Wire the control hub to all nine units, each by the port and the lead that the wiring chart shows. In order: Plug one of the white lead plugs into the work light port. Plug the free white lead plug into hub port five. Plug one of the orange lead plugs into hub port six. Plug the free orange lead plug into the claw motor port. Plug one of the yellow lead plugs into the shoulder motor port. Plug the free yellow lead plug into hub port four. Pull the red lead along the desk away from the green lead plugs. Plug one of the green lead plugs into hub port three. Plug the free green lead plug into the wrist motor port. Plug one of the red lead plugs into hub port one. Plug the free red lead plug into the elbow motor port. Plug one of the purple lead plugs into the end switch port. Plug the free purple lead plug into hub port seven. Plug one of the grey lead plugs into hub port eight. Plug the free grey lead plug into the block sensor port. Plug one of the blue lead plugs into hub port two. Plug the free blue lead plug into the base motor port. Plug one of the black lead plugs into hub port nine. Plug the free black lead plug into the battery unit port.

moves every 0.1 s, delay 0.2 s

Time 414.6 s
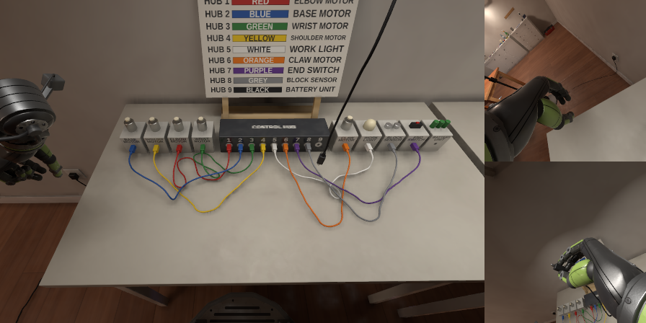C552 R546471333412526539540500591005t514535624i525556625m503554625r490543556l478541551e622515262 L394604325500600504600500501023t515472624i524434625m506434625r490460566l479461560e373544265 E500552

hold
hold
hold
hold
hold
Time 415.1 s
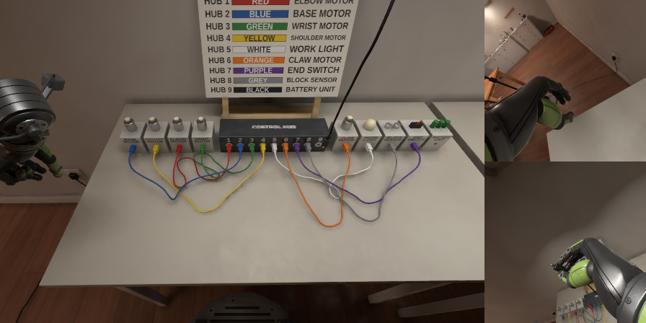C552 R546471333412526539540500591005t514535624i525556625m503554625r490543556l478541551e622515262 L394604325500600504600500501023t515472624i524434625m506434625r490460566l479461560e373544265 E500552

hold
hold
hold
R506500497
R512501495
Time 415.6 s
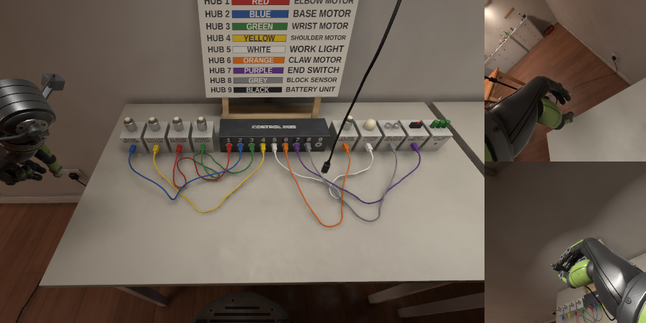C552 R546471333412526539540500591005t514535624i525556625m503554625r490543556l478541551e622515262 L394604325500600504600500501023t515472624i524434625m506434625r490460566l479461560e373544265 E500552

R518502494
R523503494
R527505492e511514488
R532506491e511515486
R537506489
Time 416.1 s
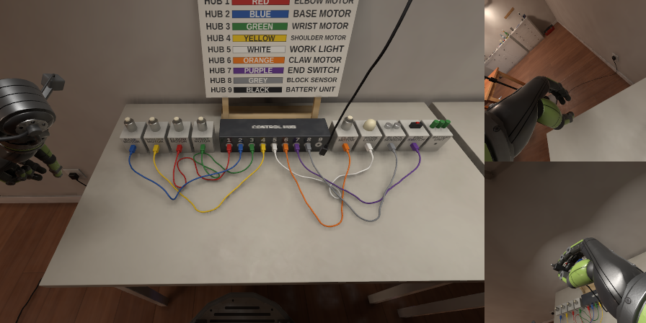C552 R556473330412526539540500591005t514535624i525556625m503554625r490543556l478541551e626520258 L394604325500600504600500501023t515472624i524434625m506434625r490460566l479461560e373544265 E500552

R542507488
R545508488
R547509488
R547509487499502498500
R547508486498504496500
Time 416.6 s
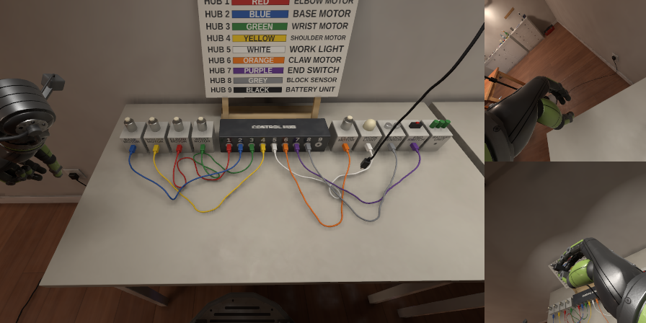C552 R579478325412526539541500591005t514535624i525556625m503554625r490543556l478541551e632532251 L394604325500600504600500501023t515472624i524434625m506434625r490460566l479461560e372544265 E500552

R546507486498505494500
R546508486497506493500
R546508486496506493500
R546508487496507493500
R544511488496507493500
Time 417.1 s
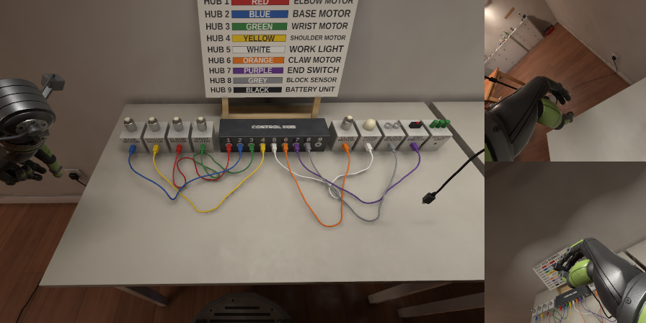C552 R606483318419537546549500587005t514535624i525556625m503554625r490543556l478541551e634537247 L394604325500600504600500501023t515472624i524434625m506434625r490460566l479461560e372544265 E500552

R541516489495507493500
R532526494494508492500
R521536499494509492500
R505543504494509492500
R492545507494508492500
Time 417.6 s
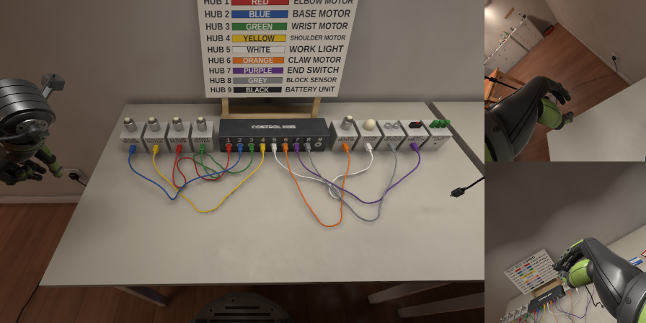C552 R625494314431550552560500580005t514535624i525556625m503554625r490543556l478541551e635543244 L394604325500600504600500501023t515472624i524434625m506434625r490460566l479461560e372544265 E500552

R485544510493508492500
R483544511493509493500
R481544512493509493500
R480543512492509493500
R479542513491509493500
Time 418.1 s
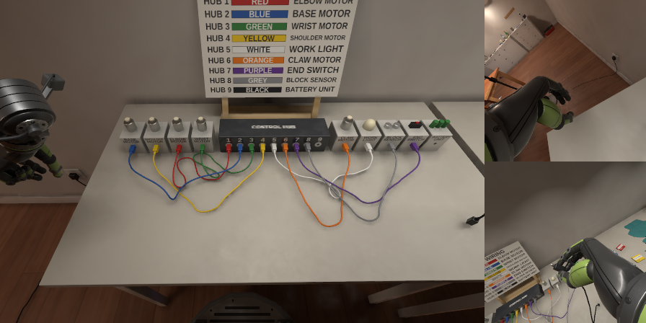C552 R621520319448565555573500569005t514535624i525556625m503554625r490543556l478541551e636555236 L394604325500600504600500501023t515472624i524434625m506434625r490460566l479461560e372544265 E500552

R478542513491509493500
R477541514491509494500
R476541514491508494500
R475540515491508494500
R475540515491509495500
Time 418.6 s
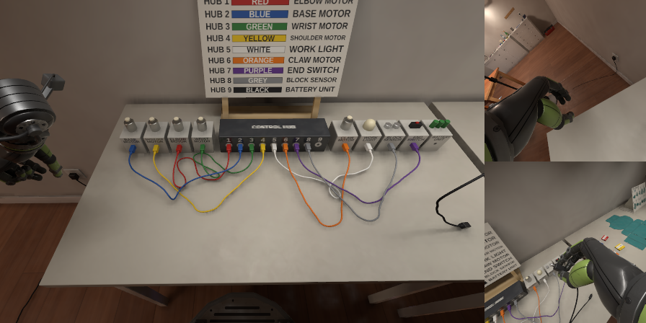C552 R609546327468581550584500554005t514535624i525556625m503554625r490543556l478541551e636554238 L394604325500600504600500501023t515472624i524434625m506434625r490460566l479461560e372544265 E500552

R475540515491509495500
R473539514491509496500
R471539512491509496500e492477539
R470539510491508496500e488476542
R469536508492508496500e483478546
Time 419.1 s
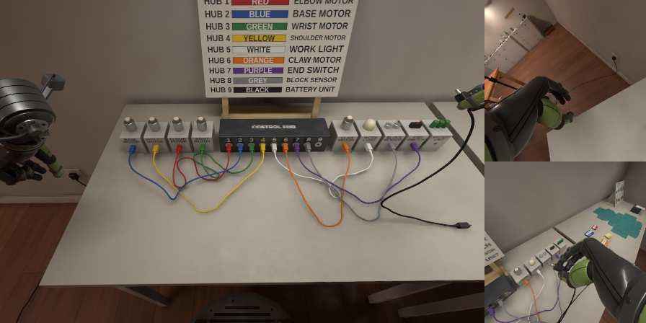C552 R597567334482590540592501540005t514535624i525556625m503554625r490543556l478541551e633544255 L394604325500600504600500501023t515472624i524434625m506434625r490460566l479461560e372544265 E500552

R467536506492508497500
R465535503492508498500
R464534501492507498500
R466534500492506498500e468494545
R469534500493506499500e468495539
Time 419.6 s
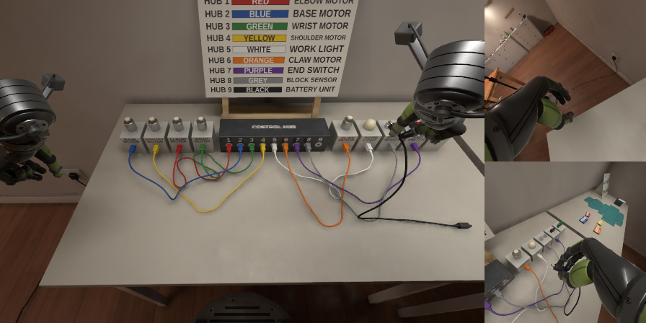C552 R579588337493596528597500526005t514535624i525556625m503554625r490543556l478541551e621536282 L394604325500600504600500501023t515472624i524434625m506434625r490460566l479461560e373544265 E500552

R475533500494505499500e472501532
R480532500495504499500
R485531500496504500500
R488528501497503500500
R492525501
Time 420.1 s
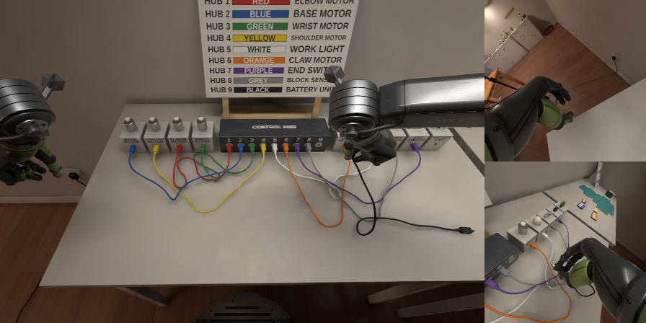C552 R565607337498599516599499516005t514535624i525556625m503554625r490543556l478541551e606539299 L395604324500600504600500501023t515472624i524434625m506434625r490460566l479461560e373544265 E500552

R494522500
R496518500500500501500
R497514500
R499511500500500500500
R500508500
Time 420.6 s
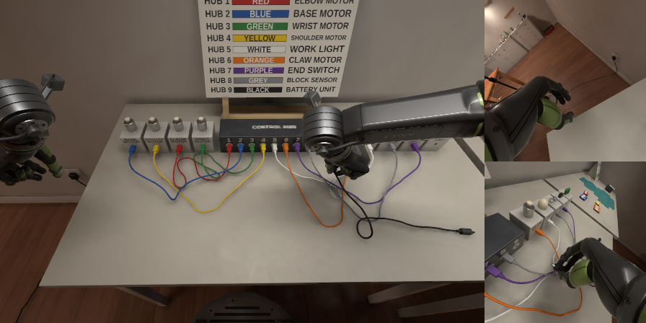C552 R560620338498599514599500514005t514535624i525556625m503554625r490543556l478541551e601545304 L395604324500600504600500501023t515472624i524434625m506434625r490460566l479461560e373544265 E500552

R500503500
hold
hold
R501501505499502500500
R501504512498504500500
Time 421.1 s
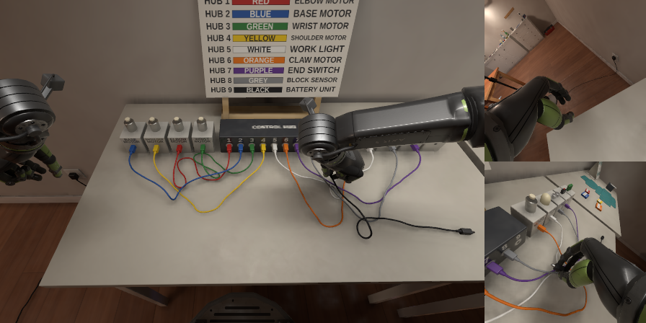C552 R560623338498599514599500514005t514535624i525556625m503554625r490543556l478541551e600547305 L395604324500600504600500501023t515472624i524434625m506434625r490460566l479461560e373544265 E500552

R501506518497507500500
R501506523497510500500
R501506524496510500500
R501506522496509501500
R501504519497508501500
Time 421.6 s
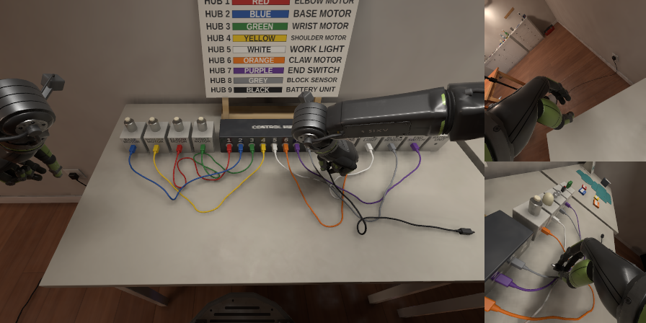C552 R560626348500600509600500501005t514535624i525556625m503554625r490543556l478541551e593550309 L395604324500600504600500501023t515472624i524434625m506434625r490460566l479461560e373544265 E500552

R501503516498505500500
R501502511499502500500
R501501507500501500500
R501500503
R501499501501500500500
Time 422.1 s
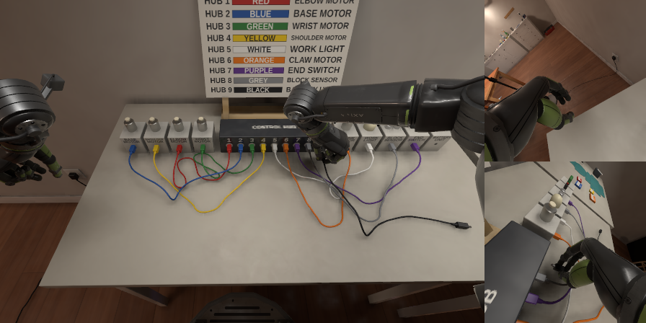C552 R560628356500600503600500491005t514535624i525556625m503554625r490543556l478541551e588552311 L395604324500600504600500501023t515472624i524434625m506434625r490460566l479461560e373544264 E500552

hold
R501499499
hold
R501499503500501500500
R501499506
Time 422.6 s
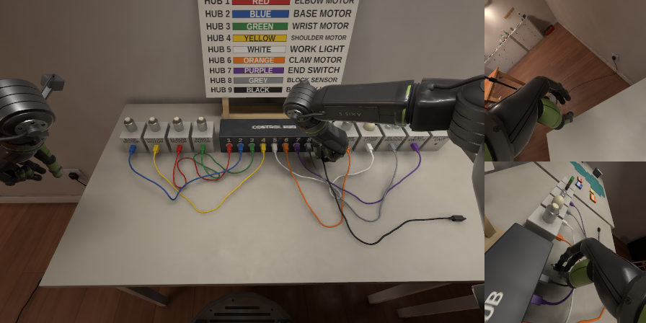C552 R560629357500600504600500491005t514535624i525556625m503554625r490543556l478541551e587552311 L395604324500600504600500501023t515472624i524434625m506434625r490460566l479461560e373544265 E500552

R501500507
R501500507
R501499505
R501499503
hold
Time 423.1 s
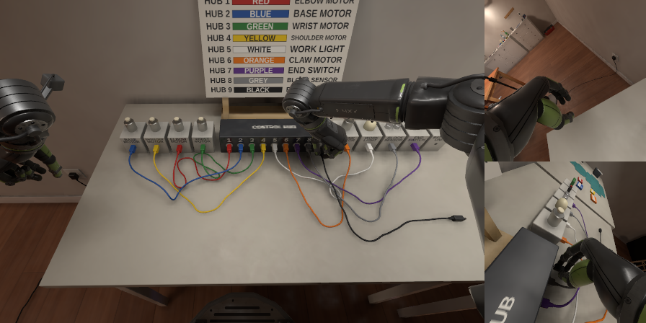C552 R561629361500600504600500490005t514535624i525556625m503554625r490543556l478541551e585553312 L395604324500600504600500501023t515472624i524434625m506434625r490460566l479461560e373544264 E500552

R501499501
R501499501
R501499501
R501499502
R500499502
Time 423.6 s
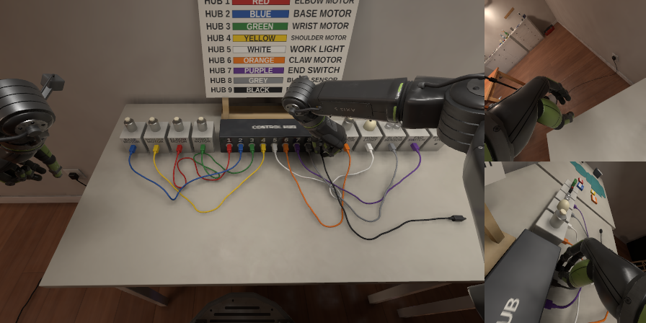C552 R561629362500600504600500490005t514535624i525555625m503554625r490543556l478541551e585553313 L395604324500600504600500501023t515472624i524434625m506434625r490460566l479461560e373544265 E500552

hold
hold
R499498502500504500500
R498498503499506500500
R498498504500505501500
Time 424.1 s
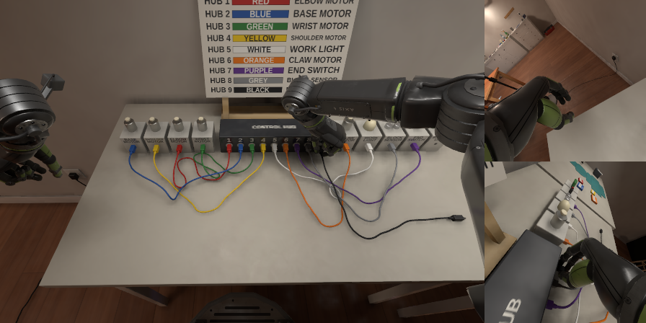C552 R560629363501600503599500488005t513535624i525555625m503554625r490543556l478541551e583554313 L395604324500600504600500501023t515472624i524434625m506434625r490460566l479461560e373544265 E500552

R499498505500504501500
R500498506
R500499506501500500500
R500499507
R500499507
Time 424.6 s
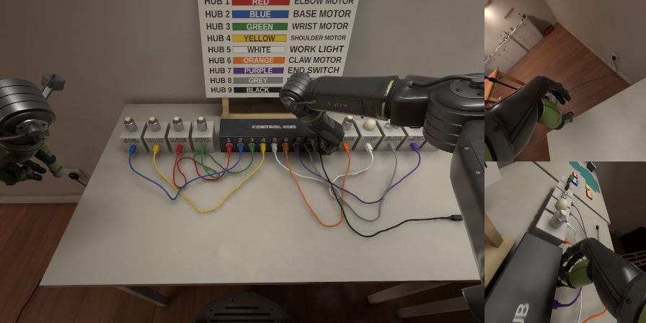C552 R560629364501600502598500482005t512535624i525556625m503555625r490543556l478541551e580555315 L395604325500600504600500501023t515472624i524434625m506434625r490460566l479461560e373544265 E500552

R499499508
R499499508
hold
R499498505
hold
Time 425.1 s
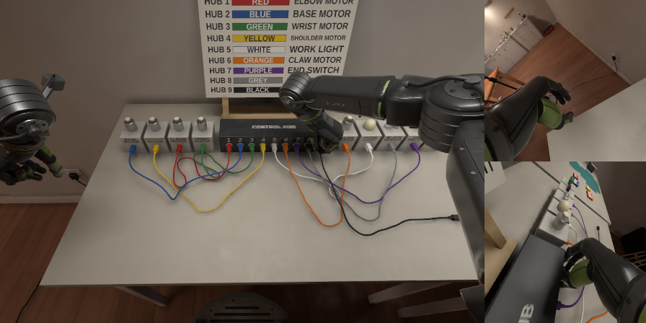C552 R560629366501600501598499482005t511536623i525556625m503555625r490543556l478541551e579555315 L395604325500600504600500501023t515472624i524434625m506434625r490460566l479461560e373544265 E500552

hold
R500498502502498501500
R501499499503496501500
R501499497502495500500
R501498496501495500500
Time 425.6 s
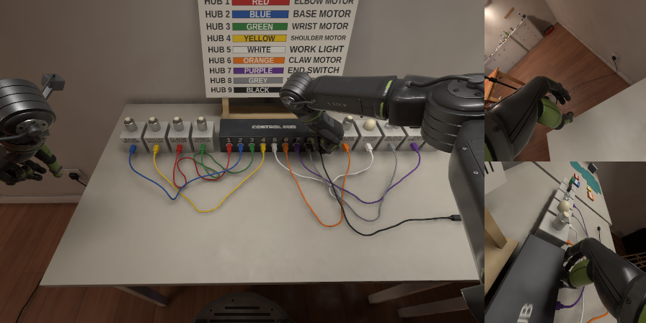C552 R560629365500600503599500485005t511535624i525556625m503555625r490543556l478541551e581554314 L395604325500600504600500501023t515472624i524434625m506434625r490460566l479461560e373544265 E500552

hold
hold
R501499499500499500500t505527489
Rt504520492i496491496m502492495r500499502l500499501
Rt503505498i498500499m503502499r500499503l500499503
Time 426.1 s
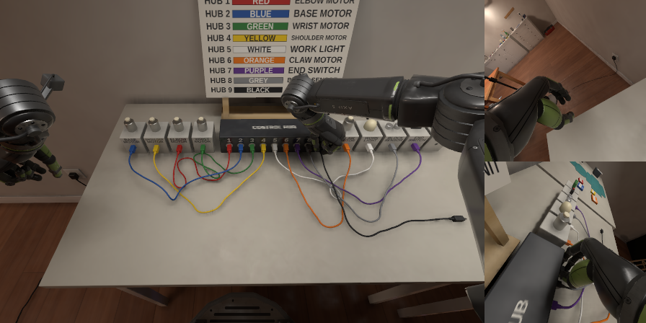C552 R560629364500600504599500490005t513535624i525556625m503555625r490543556l478541551e583554313 L395604324500600504600500501023t515472624i524434625m506434625r490460566l479461560e373544264 E500552

R501499500t502495500i499508500m502510500r500498508l501498507
R501498500t502493501i500509500m501510501r500499505
R501496499t502492501i500508500m501509501
R501491499t501496500i500503500m500503500r500500502l500500502
R501486498t500499500
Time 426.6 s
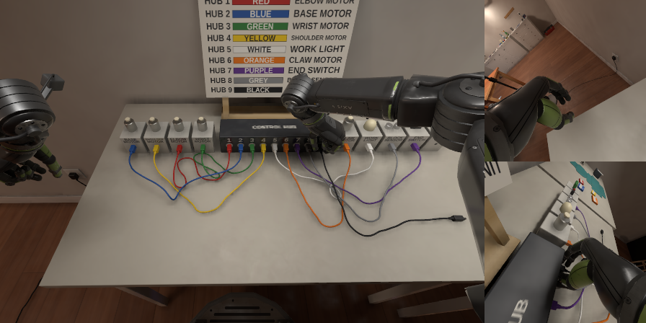C552 R560628365500600504599500490023t515528624i524566625m507566625r490540563l479539558e583553313 L395604324500600504600500501023t515472624i524434625m506434625r490460566l479461560e373544264 E500552

R501482494m500499500r500500502
R501479489r500500502
R501479477t500501500e513484494
R501481467e516478491
R502484462e515476490
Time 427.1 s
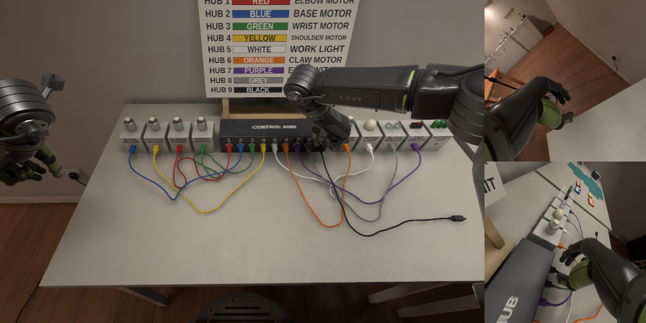C552 R560619359500600504599500490023t515528624i524566625m506566625r490540566l478539559e588547311 L395604324500600504600500501023t515472624i524434625m506434625r490460566l479461560e373544264 E500552

R502487460
R501490464e513488491
R501493470e507485493
R501495475e505486494
R501496481
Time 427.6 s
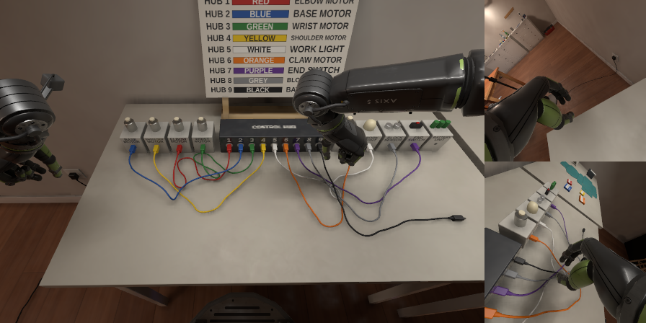C552 R561613340500600505600500490022t515528624i524566625m506566625r490540566l478539559e595537306 L395604324500600504600500501023t515472624i524434625m506434625r490460566l479461560e373544265 E500552

R501497489
R501498496
hold
hold
B501497500
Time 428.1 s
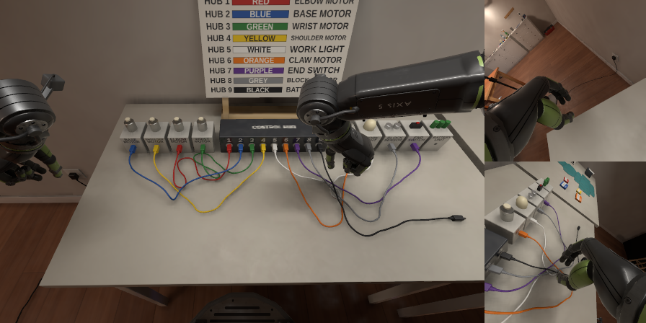C552 R561611335500600504599500490022t515528624i524566625m506566625r490540566l478539559e596535305 L395604324500600504600500501023t515472624i524434625m506434625r490460566l479461560e373544265 E500552

B502488500
B504476500
B506465500
B508455500
B510447500
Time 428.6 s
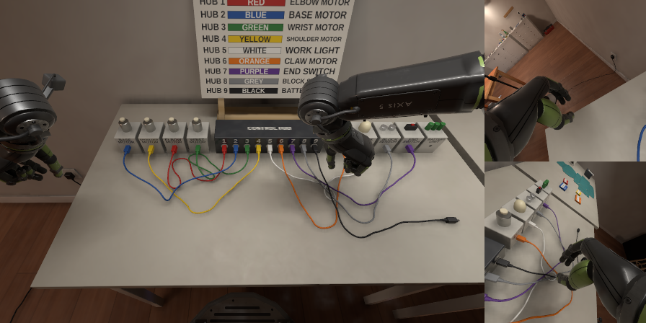C552 R562611335501600504599500490022t515528624i524566625m506566625r490540566l478539559e599535305 L396604325500600504600500501023t515472624i524434625m506434625r490460566l479461560e375544266 E500552

B511442500
B511440500
B511440500
B510443499
B509448499
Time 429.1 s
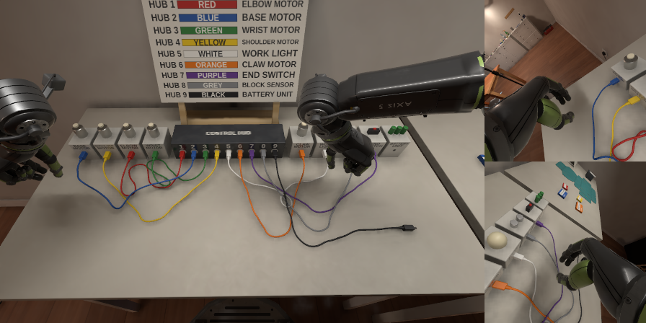C552 R561612335500600504599500490022t515528624i524566625m506566625r490540566l478539559e596535304 L395604324500600504600500501023t515472624i524434625m506434625r490460566l479461560e373544265 E500552

B508456500
B506466500
B504478500
B502490500
hold
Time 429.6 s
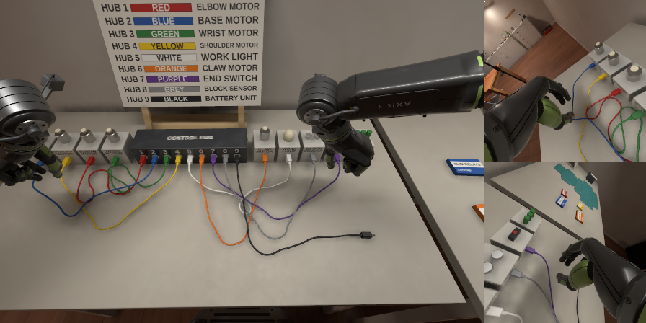C552 R560612335500600504599501490022t515528624i524566625m506566625r490540566l478539559e594535304 L394604324499600504600501501023t515472624i524434625m506434625r490460566l479461560e371544264 E500552

hold
hold
hold
hold
R504500492
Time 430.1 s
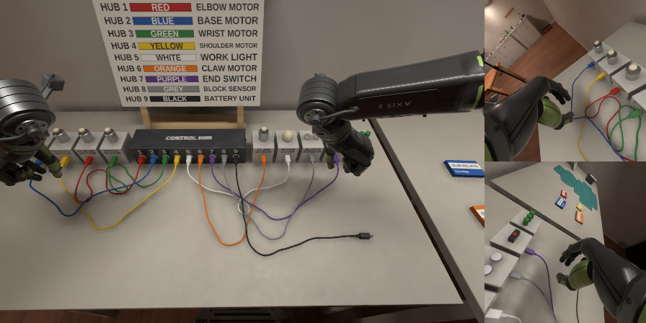C552 R561611335500600504599500490022t515528624i524566625m506566625r490540566l478539559e597535305 L395604324500600504600500501023t515472624i524434625m506434625r490460566l479461560e373544265 E500552

R505501484500503500500
R506501479500511500500
R507502476500519500500
R508502475500525500500
R509503474500530500500
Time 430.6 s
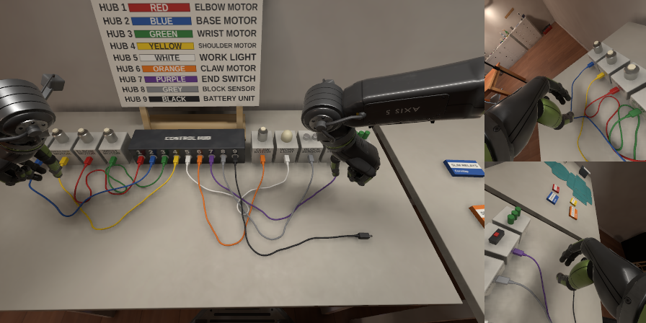C552 R563612327501600504597500474022t515528624i524566625m506566625r490540566l478539559e600536303 L395604324500600504600500501023t515472624i524434625m506434625r490460566l479461560e373544265 E500552

R509504474500533501500
R509504474499535501500e515506490
R508505475499535500500e517506488
R508507476500535500500e518508486
R508510478500533500500e519508484
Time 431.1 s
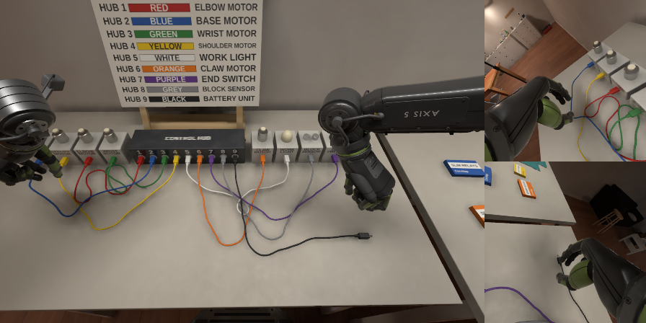C552 R567615313503600503563501423022t515528624i524566625m507566625r490540566l478539559e607540298 L395604324500600504600500501023t515472624i524434625m506434625r490460566l479461560e373544265 E500552

R507511480500530501500
R506513482500526501500
R505515485500522500500
R504517490500517500500
R502517494500511501500
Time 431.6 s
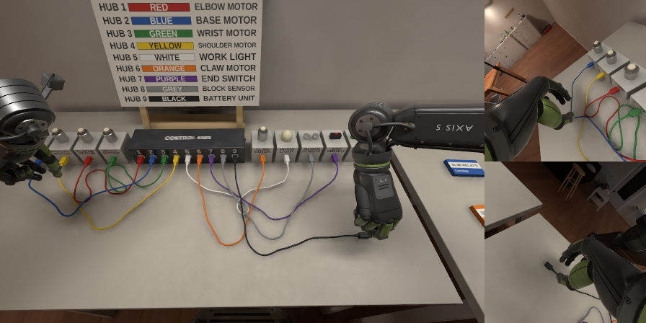C552 R570622303504600501514501401022t515528624i524566625m507566625r490540566l478539559e617545289 L394604324500600504600500501023t515472624i524434625m506434625r490460566l479461560e372544265 E500552

R501514497500506501500
R501510498500502500500
R501505499
R500501499
hold
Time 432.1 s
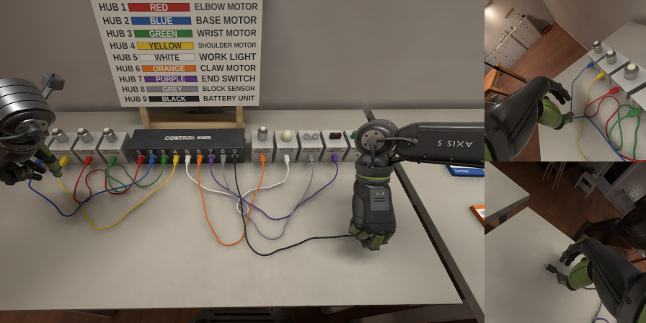C552 R571629302503600501503501400022t515528624i524566625m507566625r490540566l478539559e618548288 L394604325500600504600500501023t515472624i524434625m506434625r490460566l479461560e373544265 E500552

hold
hold
hold
R500499500
R499499500
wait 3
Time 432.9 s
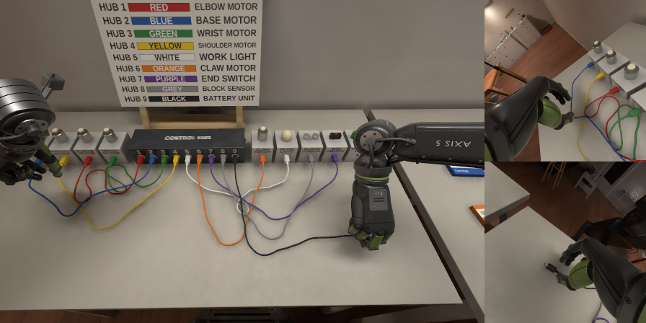C552 R571629302503600501503501400022t515528624i524566625m507566625r490540566l478539559e618548288 L394604324500600504600500501023t515472624i524434625m506434625r490460566l479461560e373544265 E500552

R503504500500501500500
R506509500500502500500
R506512500
R505513500500501500500
R502512500
R500508499
